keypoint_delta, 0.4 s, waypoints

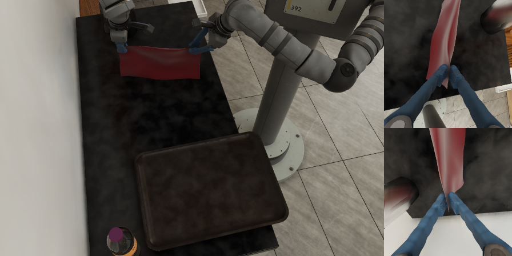R -242 827 848, -14 95 29, -1 29 -96, 2. L 8 828 844, -53 81 26, 1 -30 95, 2. Camera 1865, 0 85 53, 100 0 0

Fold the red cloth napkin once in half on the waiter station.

R513490510502493516502499508 L512489510502496515502501507
